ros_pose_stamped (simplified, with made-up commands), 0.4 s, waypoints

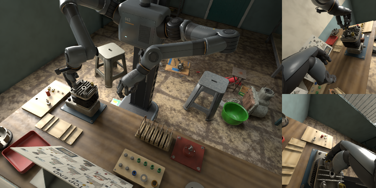R 572 -139 202, 8 19 -98, -33 -92 -21, 5, tips 17 37 123, 24 57 124, 6 59 124, -13 42 57. L 504 145 243, 0 0 -100, -83 57 0, 47, tips 17 -15 124, 26 -78 125, 6 -78 125, -13 -40 66. Base. Camera 1014 399 832, -65 -24 -72, -43 90 9
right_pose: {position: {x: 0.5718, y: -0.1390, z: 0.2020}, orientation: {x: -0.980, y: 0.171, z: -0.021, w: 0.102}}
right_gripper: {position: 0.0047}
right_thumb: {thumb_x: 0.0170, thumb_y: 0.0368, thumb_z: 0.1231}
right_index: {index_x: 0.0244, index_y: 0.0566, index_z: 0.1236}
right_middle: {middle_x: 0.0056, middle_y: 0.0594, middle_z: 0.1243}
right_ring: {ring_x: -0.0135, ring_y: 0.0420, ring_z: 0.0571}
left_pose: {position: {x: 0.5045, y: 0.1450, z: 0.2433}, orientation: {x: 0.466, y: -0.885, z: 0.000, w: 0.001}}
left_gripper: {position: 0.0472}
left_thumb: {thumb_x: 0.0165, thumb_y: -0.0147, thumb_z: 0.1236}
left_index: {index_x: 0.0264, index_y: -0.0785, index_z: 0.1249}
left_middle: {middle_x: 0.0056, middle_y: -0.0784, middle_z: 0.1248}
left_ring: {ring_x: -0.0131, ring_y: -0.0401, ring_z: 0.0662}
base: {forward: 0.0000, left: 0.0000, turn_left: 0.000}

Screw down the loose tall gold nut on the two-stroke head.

right_pose: {position: {x: 0.5733, y: -0.1418, z: 0.2022}, orientation: {x: -0.984, y: -0.145, z: 0.013, w: 0.100}}
right_gripper: {position: 0.0099}
right_thumb: {thumb_x: 0.0165, thumb_y: 0.0338, thumb_z: 0.1229}
right_index: {index_x: 0.0244, index_y: 0.0596, index_z: 0.1238}
right_middle: {middle_x: 0.0056, middle_y: 0.0629, middle_z: 0.1247}
right_ring: {ring_x: -0.0133, ring_y: 0.0416, ring_z: 0.0573}
left_pose: {position: {x: 0.5051, y: 0.1442, z: 0.2433}, orientation: {x: 0.466, y: -0.885, z: 0.000, w: 0.001}}
left_gripper: {position: 0.0474}
left_thumb: {thumb_x: 0.0164, thumb_y: -0.0149, thumb_z: 0.1236}
left_index: {index_x: 0.0263, index_y: -0.0792, index_z: 0.1250}
left_middle: {middle_x: 0.0056, middle_y: -0.0787, middle_z: 0.1248}
left_ring: {ring_x: -0.0134, ring_y: -0.0400, ring_z: 0.0655}
